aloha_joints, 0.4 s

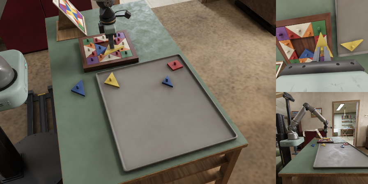R joints -10 32 -4 104 3 44 10, 546 64 98, 0 0 -100, -9 -100 0, 11. Torso joints 484. Base. Camera 394 -947 800, 18 68 -71, 95 -30 -5
[-0.175, 0.560, -0.065, 1.821, 0.053, 0.761, 0.169, 0.10, 0.484, 0.000, 0.000, 0.000]

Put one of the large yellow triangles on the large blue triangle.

[-0.294, 0.565, -0.125, 1.834, 0.101, 0.746, 0.466, 0.00, 0.484, 0.000, 0.000, 0.000]
